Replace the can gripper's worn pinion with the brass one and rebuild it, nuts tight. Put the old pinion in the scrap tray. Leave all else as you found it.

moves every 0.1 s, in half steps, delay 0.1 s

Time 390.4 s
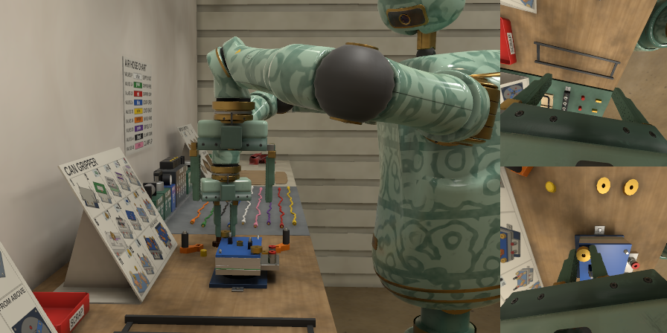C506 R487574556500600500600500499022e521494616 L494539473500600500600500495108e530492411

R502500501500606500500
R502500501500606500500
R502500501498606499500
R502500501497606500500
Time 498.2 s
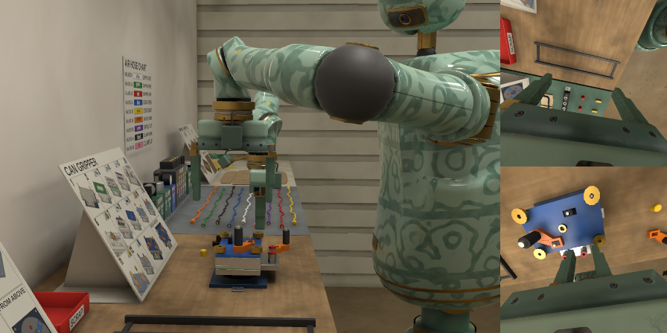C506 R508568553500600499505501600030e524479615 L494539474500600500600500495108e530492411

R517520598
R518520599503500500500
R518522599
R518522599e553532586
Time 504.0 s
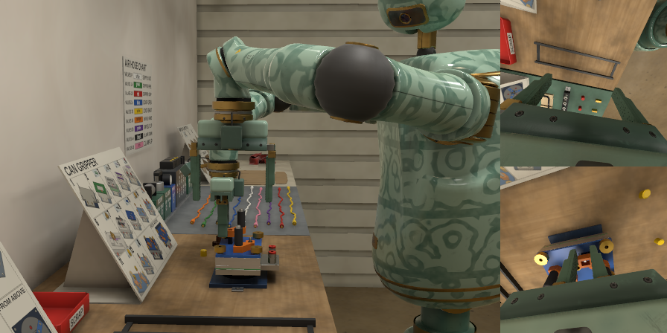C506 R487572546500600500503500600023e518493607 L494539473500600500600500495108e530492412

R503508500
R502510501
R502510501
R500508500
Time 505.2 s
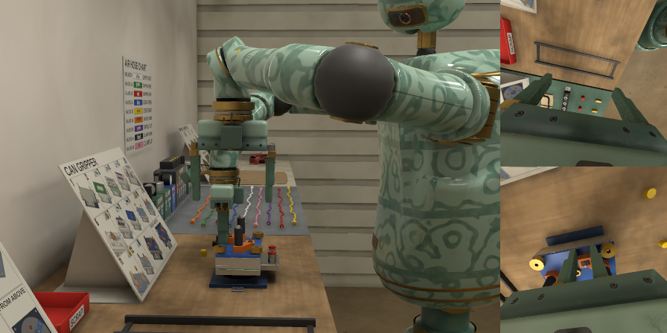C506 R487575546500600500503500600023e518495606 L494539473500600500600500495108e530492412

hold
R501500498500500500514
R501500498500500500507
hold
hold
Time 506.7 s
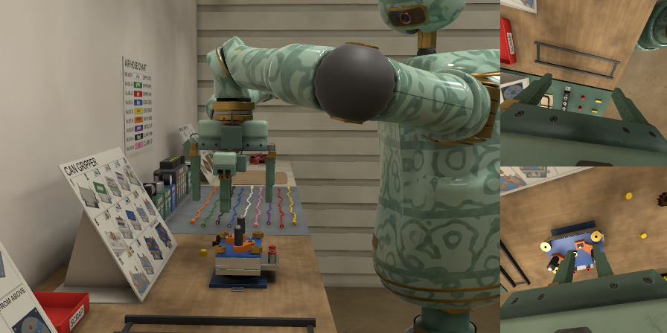C506 R489557553500600500503500600033e523483617 L494539473500600500600500495108e530492411

R527552586
R530558585
R530558585
R530558585502500501500
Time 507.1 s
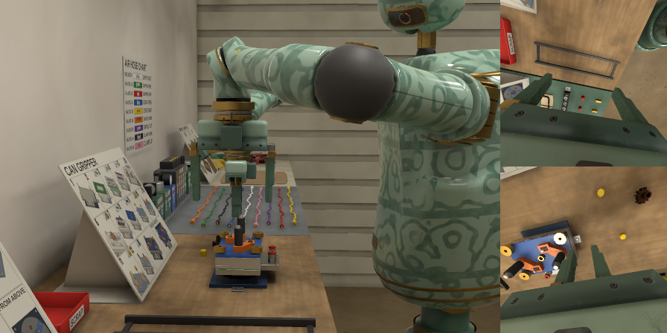C506 R496568571500600500504500600028e530488632 L494539473500600500600500495108e530492411

R530558585
R529558584
R523552566
R515544538
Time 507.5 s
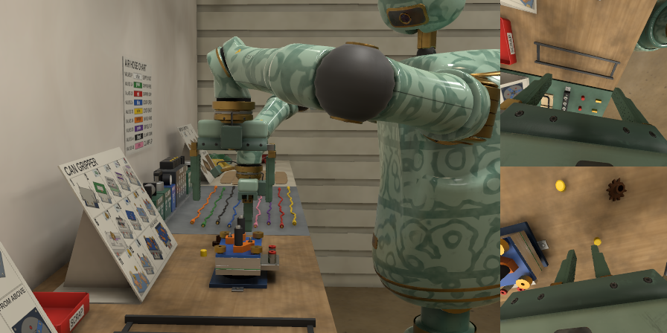C506 R502581589500600500504500600028e539494644 L494538474500600500600500495108e530492411

R506530515
R502514504
hold
hold
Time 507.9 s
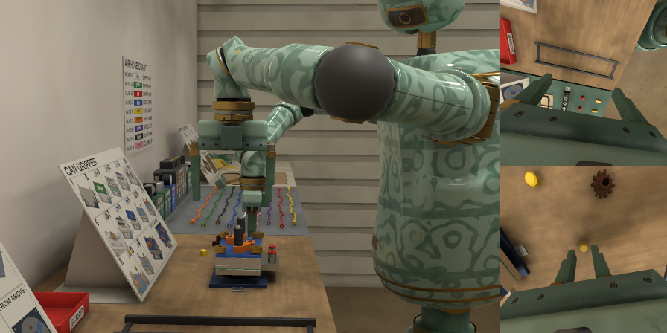C506 R503586593500600500504500600028e540496645 L494538473500600500600500496108e530492411

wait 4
R501498498
hold
hold
hold
R500512500
R500526500
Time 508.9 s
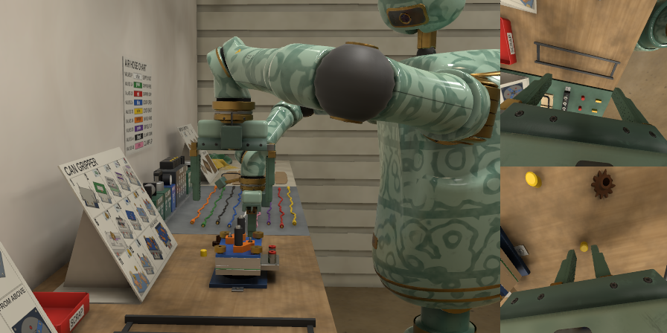C506 R503586592500600500504500600028e539497644 L494538474500600500600500495108e530492412

R500530500
R500528500
R500518500
R502506501
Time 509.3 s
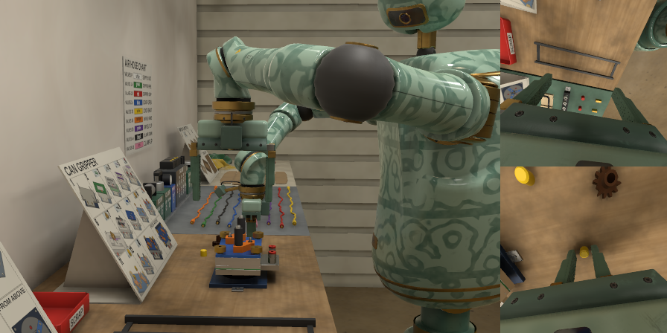C506 R503593592500600500504500600028e538500643 L494539474500600500600500495108e530492412

R502500501
hold
R500500500500500500472
hold
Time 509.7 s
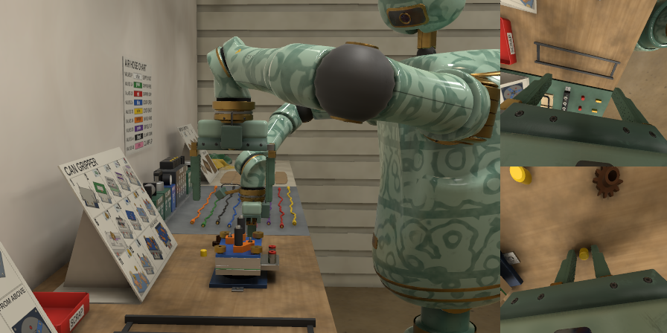C506 R503593593500600500504500600028e538500643 L494538474500600500600500495108e530492412

hold
hold
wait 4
R500480500
R501458496
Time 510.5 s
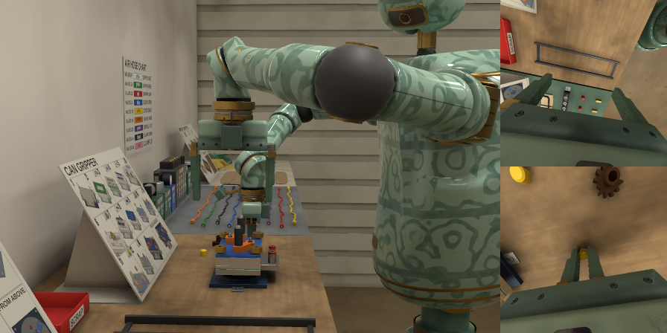C506 R503593592500600500504500600015e539500644 L494539474500600500600500495108e530492412

R501438477
R502426454
R501428430
R498438412
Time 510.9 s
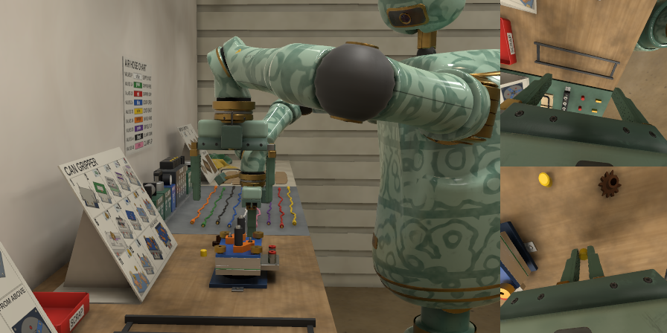C506 R503579586499600500504500600015e536492640 L494538474500600500600500495108e530492412

R499446405
R499446405498500499500
R500444406
R500444406
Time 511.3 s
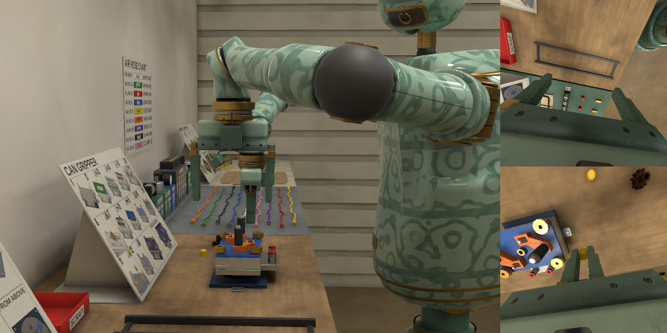C506 R502566565500600500504500600015e527486626 L494539473500600500600500495108e530492412

R499444405
R499448405
R499466408
R500494416
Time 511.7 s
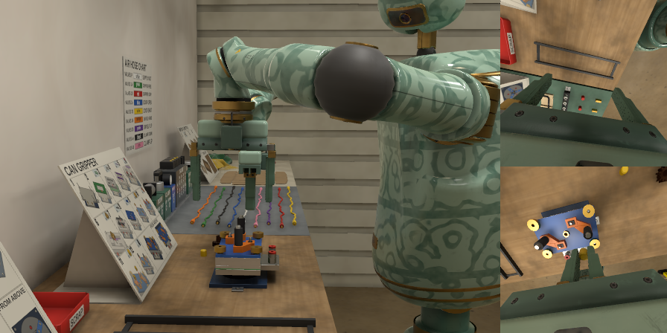C506 R501555544500600501504499600015e521481609 L494538473500600500600500495108e530492412

R500538448
R500572482
R500566500
R500542503
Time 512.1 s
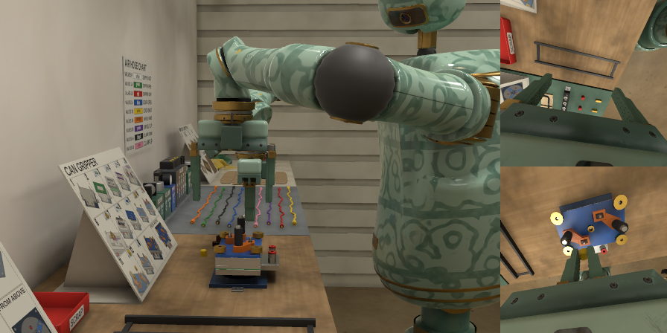C506 R501564535500600501504499600015e518488601 L494539473500600500600500495108e530492412

R502520501
hold
hold
hold
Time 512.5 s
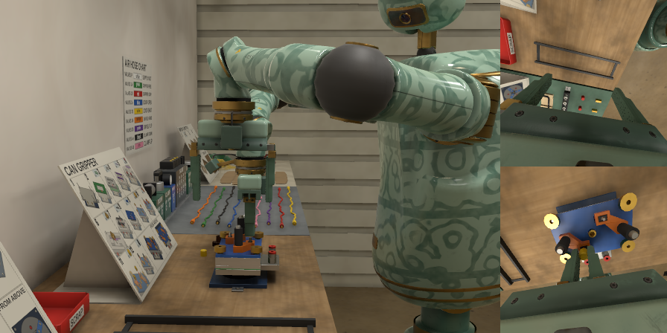C506 R501568535500600500504500600015e518490601 L494538473500600500600500495108e530492412

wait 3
R500500500
R500504500
R500506500
R500506500
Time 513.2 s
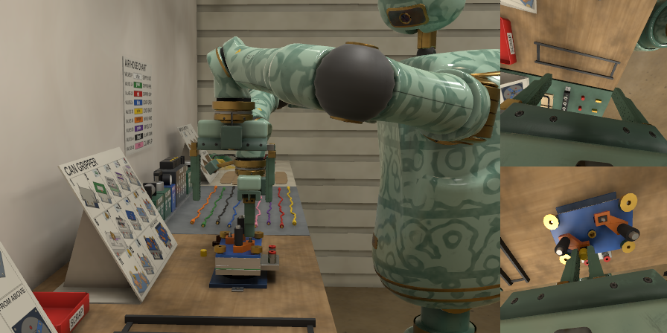C506 R501569535500600500504500600015e518490601 L494539473500600500600500495108e530492412

R502506501
R502508501
R502508501
R500508500
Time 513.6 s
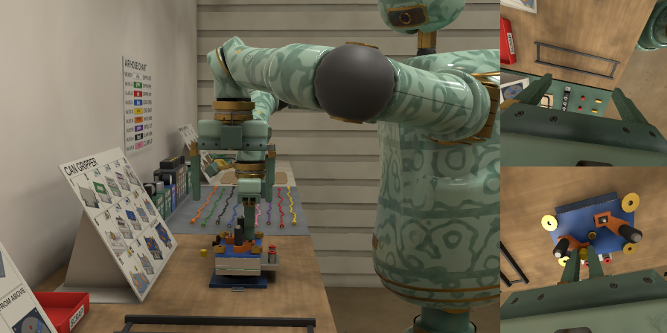C506 R501571535500600500504500600015e517491601 L494539473500600500600500495108e530492412

R500508500
R500508500
hold
R500506500
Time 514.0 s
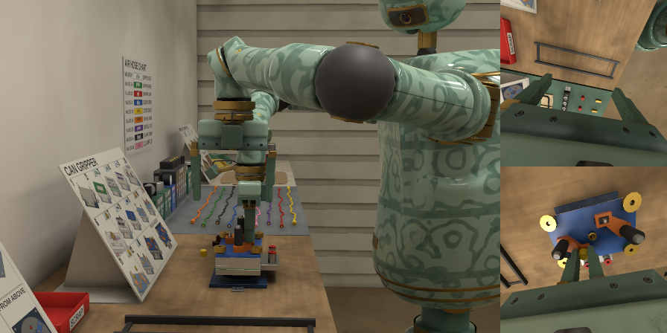C506 R501572535500600500504500600015e517492601 L494538474500600500600500495108e530492412

hold
hold
R500500500
R500496500
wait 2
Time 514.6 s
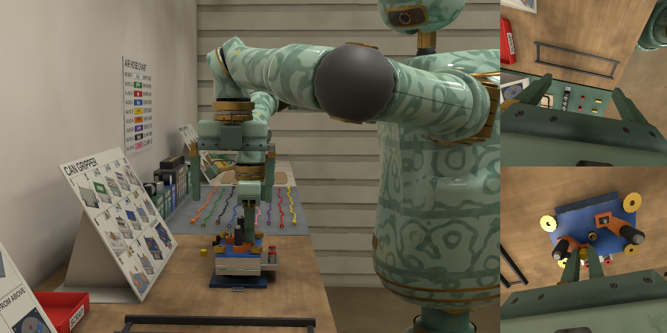C506 R501571535500600500504500600015e517492601 L494539473500600500600500495108e530492412

R502496501
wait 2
R500496500500500500515
R500496500500500500513
hold
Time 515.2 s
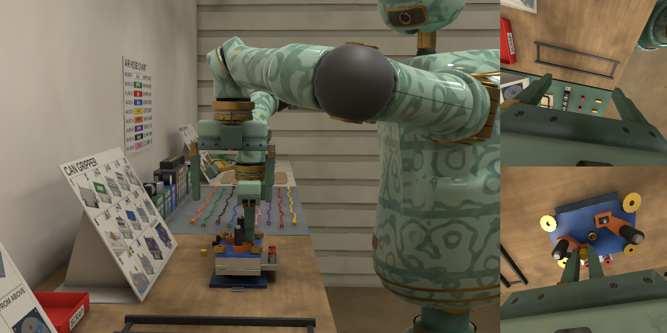C506 R501571535500600500504500600030e517491601 L494538473500600500600500495108e530492412

hold
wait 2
R503498500
R503484500
R500466500
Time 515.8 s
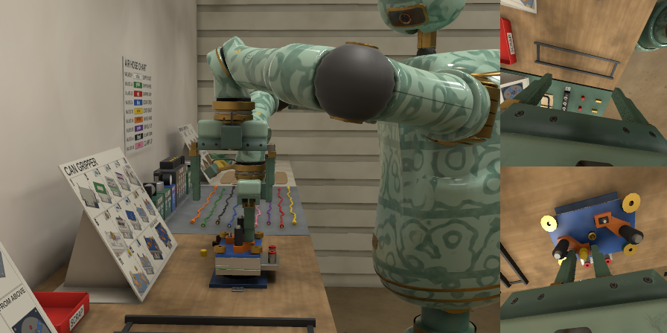C506 R501570535500600500504500600028e517491601 L494539473500600500600500495108e530492412

R500438503500502500500
R496422507
R481444531500502500500
R465478560500504500500
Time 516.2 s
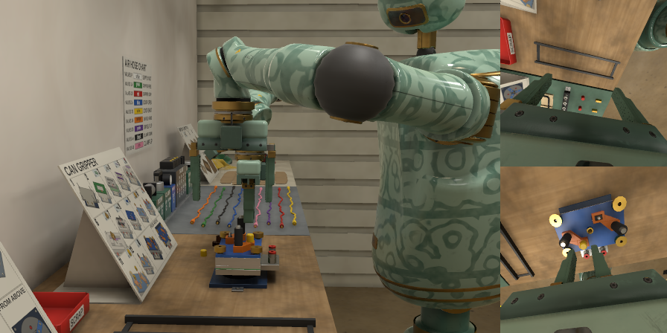C506 R500557537500600500505500600028e520482605 L494538473500600500600500495108e530492412

R454510576
R451532579500504500500
R454540576
R454540576500504500500
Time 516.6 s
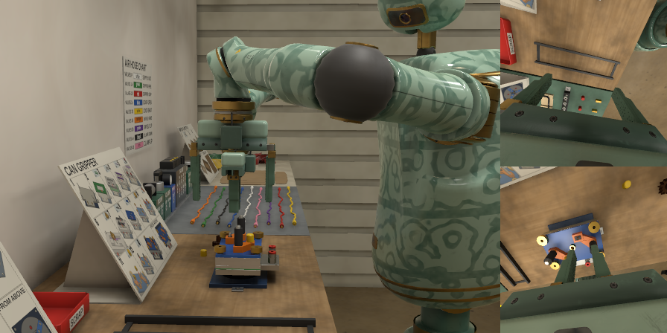C506 R490561553500600500508500600028e522486616 L494539474500600500600500495108e530492412

R453538578
R454540579502504501500
R454540576502504501500
R455544575
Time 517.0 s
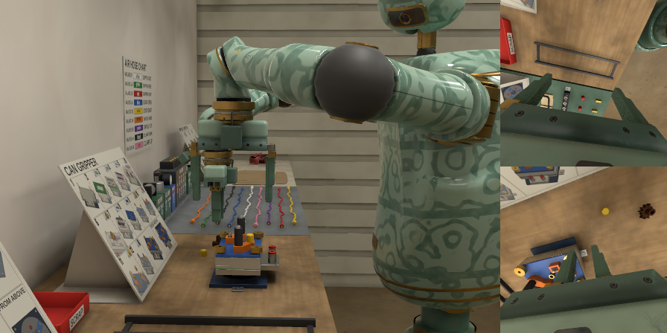C506 R480570570500600500511500599028e524491623 L494538474500600500600500495108e530492411

R464556561502504501500
R473568545
R485558524
R496540507
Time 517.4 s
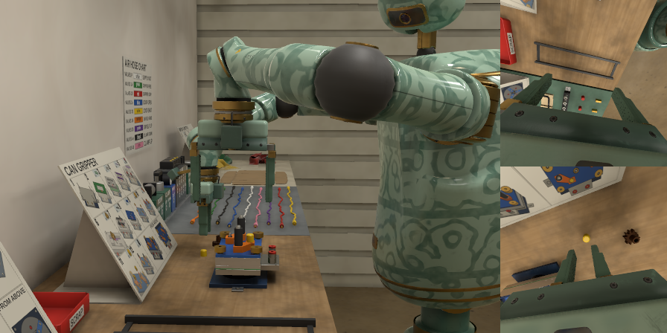C506 R473583582501600500513500599028e524500624 L494538474500600500600500496108e530492411

R500518500
R501504498500502500500
hold
hold
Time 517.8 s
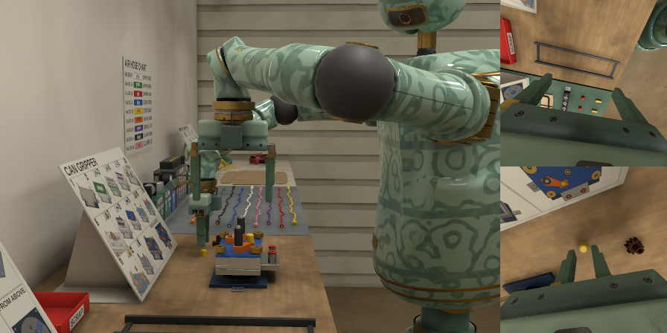C506 R473586582500600500513500599028e524501623 L494538473500600500600500495108e530492412

hold
R501512498
R503526500
R503530500
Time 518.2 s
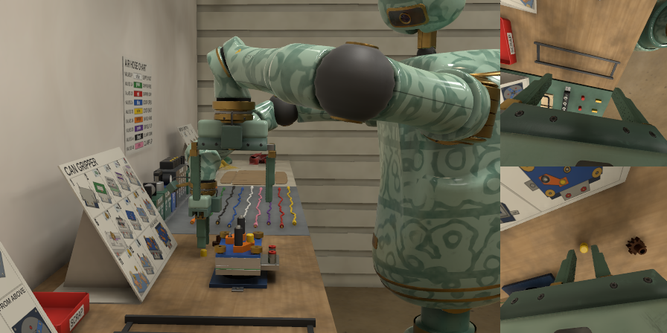C506 R473589582501600500513500599028e524503623 L494538473500600500600500495108e530492412

R500526500
R500518500
hold
R502500501
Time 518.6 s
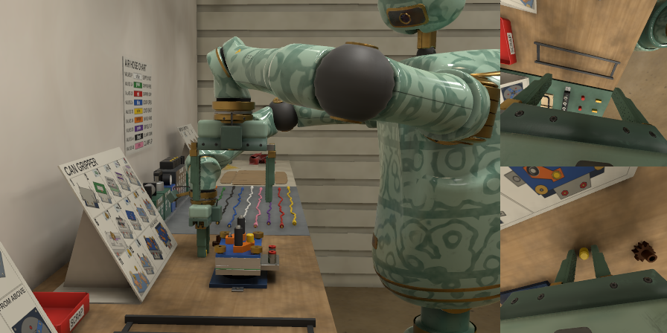C506 R473593582500600500513500599028e524506622 L494539474500600500600500495108e530492412

R502500501500500500472
hold
hold
hold
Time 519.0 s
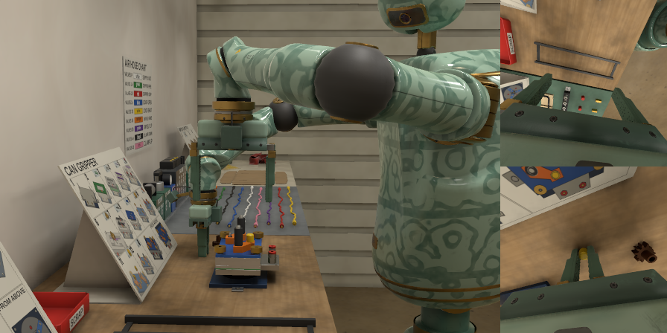C506 R473593582501600500513500599015e524506622 L494539473500600500600500495108e530492412

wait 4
R501482498
R504462495499498502500
R512442479
R522432458500496500500
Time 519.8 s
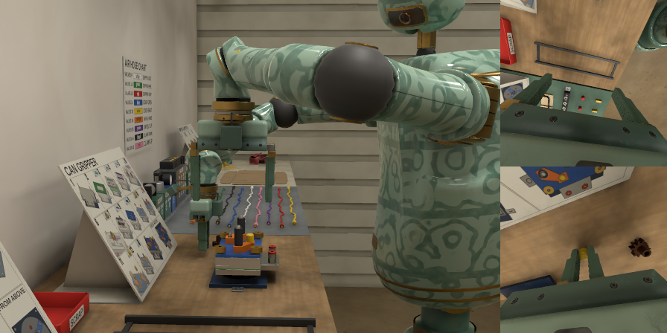C506 R474586580499600499512501599015e524501624 L494539474500600500600500495108e530492412

R532434438
R537442424501496498500
R540444421501494498500
R541444420498494499500
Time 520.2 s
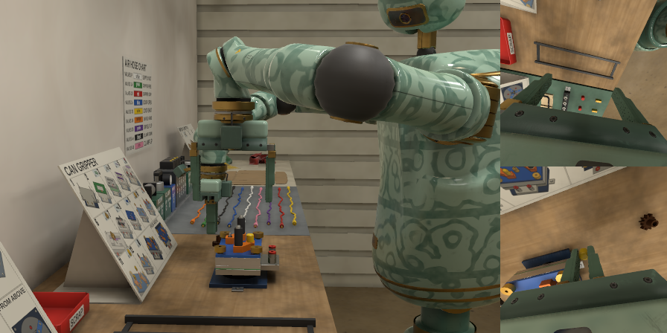C506 R481573565500600501509500600015e522492619 L494539473500600500600500496108e530492412

R541444420498496499500
R539450423500496500500
R533478436500496500500
R526508454498496499500
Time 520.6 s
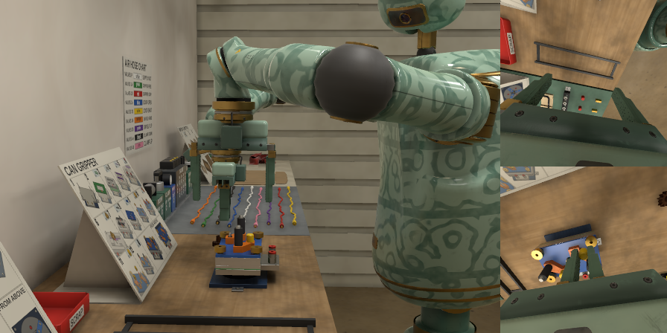C506 R489563549499600501505499600015e520486610 L494538473500600500600500495108e530492412

R513524475498496499500
R504526493
R500516500
hold
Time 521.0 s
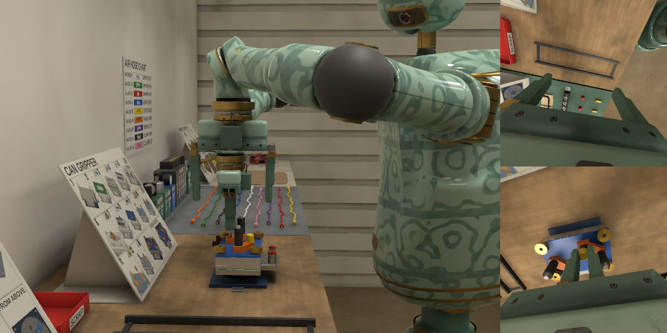C506 R491568546500600500504500600015e519490608 L494539474500600500600500495108e530492412

hold
R502500501
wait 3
R500500500
R500504500
R502506501
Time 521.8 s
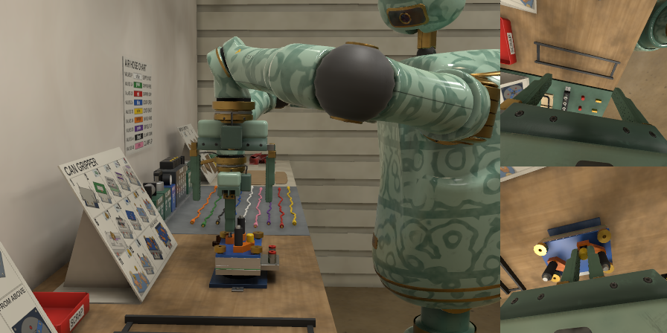C506 R491569546500600500504500600015e519490608 L494538473500600500600500495108e530492412

R502506501
R500506500
R500508500
R502508501
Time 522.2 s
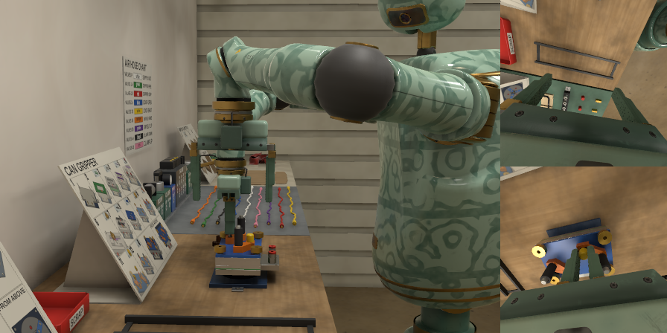C506 R490571546500600500504500600015e519491608 L494538473500600500600500495108e530492412

R502508501
R500508500
R500506500
R500506500
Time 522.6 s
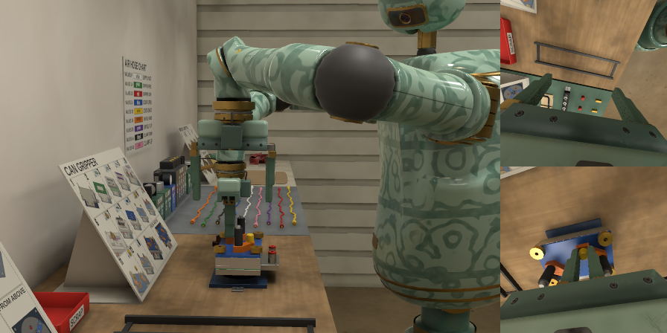C506 R490572546500600500504500600015e519492608 L494538473500600500600500495108e530492412

hold
hold
R502500501
R502496501
hold
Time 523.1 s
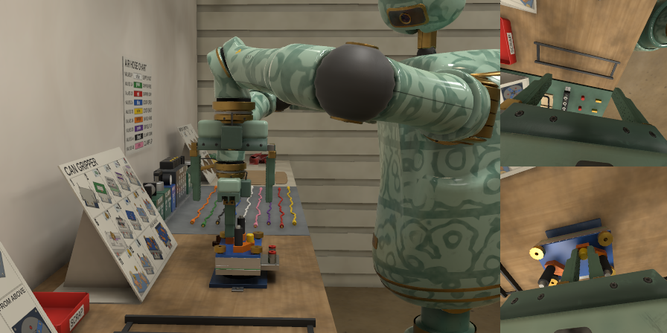C506 R490572546500600500504500600015e519492608 L493539473500600500600500495108e530492412

R501496498
R501496498
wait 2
R500496500500500500514
R500496500500500500513
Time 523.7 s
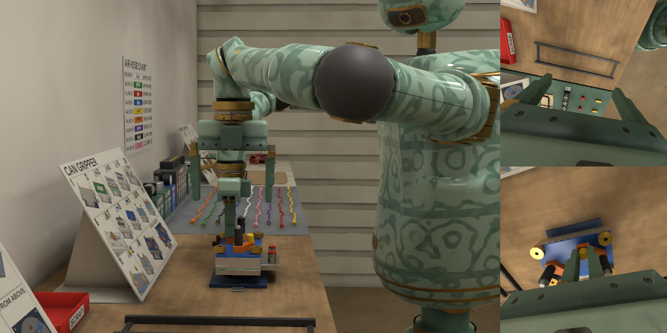C506 R491571546500600500504500600015e519491608 L494539474500600500600500495108e530492412

hold
hold
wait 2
R503492500
R503478500
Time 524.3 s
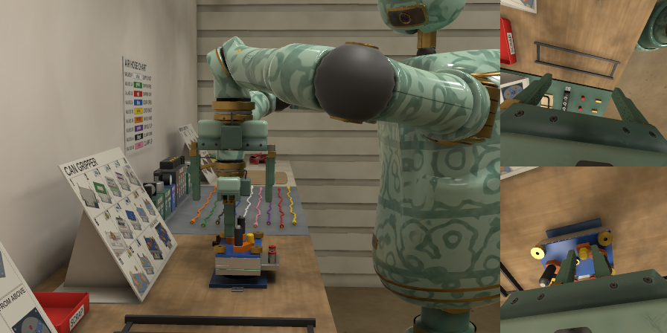C506 R490571546500600500504500600028e519491608 L494539473500600500600500495108e530492412

R499472517500502500497
R493478546500506500500
R489494572500506500500
R486510588500506500500
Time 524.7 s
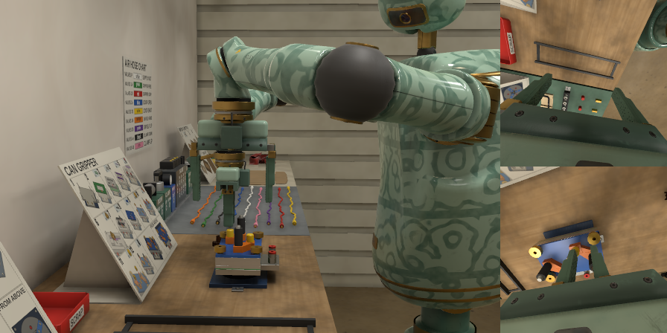C506 R489567555500600500507500600025e522488615 L494538473500600500600500495108e530492411

R484520594500506500500
R484522594500506500500
R485524595502508501500
R485524595502508501500
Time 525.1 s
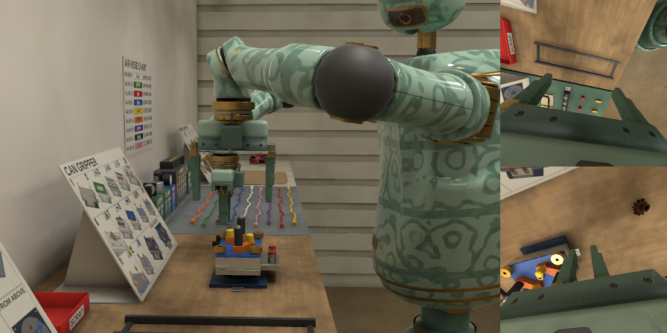C506 R486571575500600500512500599025e528490629 L494539473500600500600500495108e530492411

R487524593500506500500
R487522593500506500500
R485524592501506498500
R485524589503506500500
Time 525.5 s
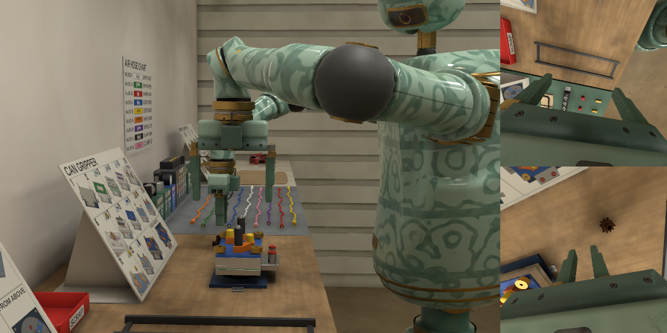C506 R483577596500600499517501599025e534493638 L494538474500600500600500495108e530492411

R489526572502506501500
R495528540
R498522514500502500500
hold
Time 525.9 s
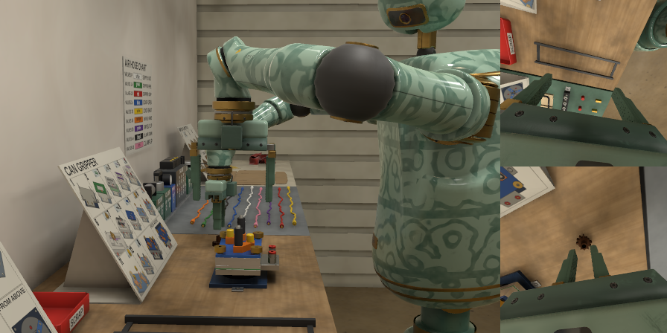C506 R481583606500600499519500598025e536497641 L494538474500600500600500496108e530492411

hold
hold
hold
hold
R500512500
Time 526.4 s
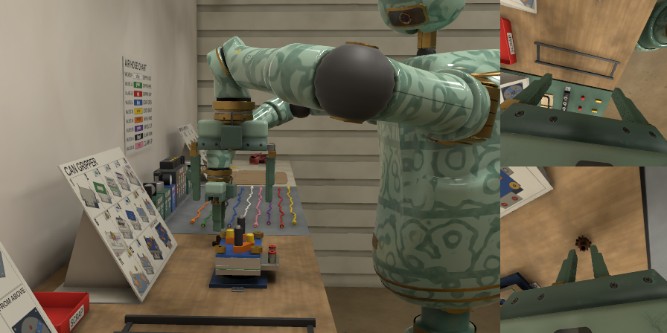C506 R481583606500600500520500598025e536497641 L494538474500600500600500495108e530492412

R500526500
R500530500
R501526498
R501516498
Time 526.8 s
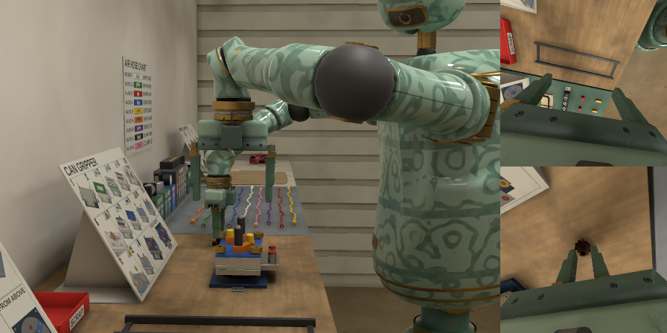C506 R481589606500600500520500598025e535500640 L494539474500600500600500495108e530492412

R501508498
hold
hold
R502498501502502501475
